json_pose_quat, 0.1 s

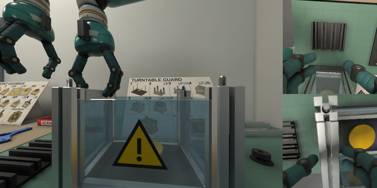R 401 134 184, 0 -4 -100, 0 -100 4, 38, tips 0 -28 145, 12 27 147, -12 27 147. L 399 300 236, -1 0 -100, 100 0 -1, 43, tips 0 31 145, 12 -30 146, -12 -30 146. Base. Head 6 0. Camera 191 9 177, 100 10 0, 10 -100 0
{"right": {"position": [0.401, 0.134, 0.184], "rotation": [0.021, 1.000, 0.000, 0.001], "gripper": 0.038, "thumb": [0.000, -0.028, 0.145], "index": [0.012, 0.027, 0.147], "middle": [-0.012, 0.027, 0.147]}, "left": {"position": [0.399, 0.300, 0.236], "rotation": [0.002, -0.706, -0.708, 0.004], "gripper": 0.043, "thumb": [0.000, 0.031, 0.145], "index": [0.012, -0.030, 0.146], "middle": [-0.012, -0.030, 0.146]}, "base": [0.000, 0.000, 0.000], "head": [0.097, 0.002]}

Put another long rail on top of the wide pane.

{"right": {"position": [0.401, 0.134, 0.197], "thumb": [0.000, -0.029, 0.145]}, "left": {"gripper": 0.044, "index": [0.012, -0.029, 0.146], "middle": [-0.012, -0.029, 0.146]}}
